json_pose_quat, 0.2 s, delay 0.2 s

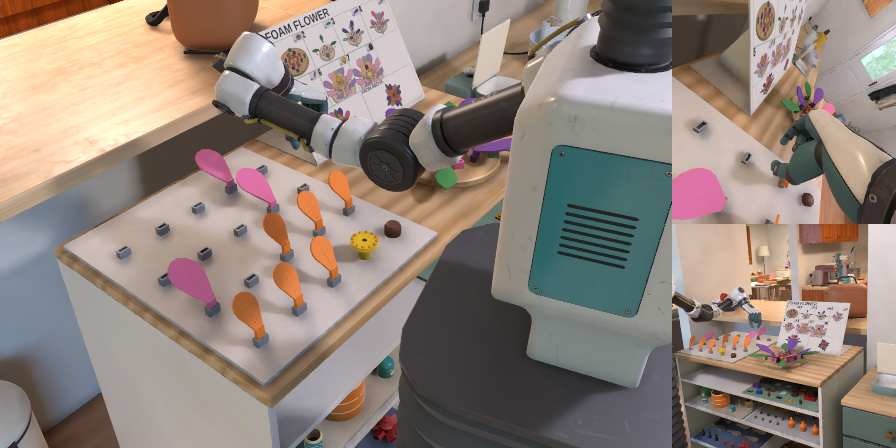R 538 -426 140, -11 0 -99, -21 -98 2, 15, tips 15 26 125, 16 69 125, 6 43 74, -10 40 66, -21 39 59. Base. Camera -7 583 774, 35 -73 -59, -91 -42 -2
{"arm": {"position": [0.538, -0.426, 0.140], "rotation": [0.005, 0.993, -0.106, -0.054], "gripper": 0.015, "thumb": [0.015, 0.026, 0.125], "index": [0.016, 0.069, 0.125], "middle": [0.006, 0.043, 0.074], "ring": [-0.010, 0.040, 0.066], "little": [-0.021, 0.039, 0.059]}, "base": [0.000, 0.000, 0.000]}

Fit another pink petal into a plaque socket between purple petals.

{"arm": {"position": [0.560, -0.371, 0.142], "rotation": [0.002, 0.992, -0.122, -0.012], "index": [0.015, 0.068, 0.125], "ring": [-0.010, 0.041, 0.065]}}
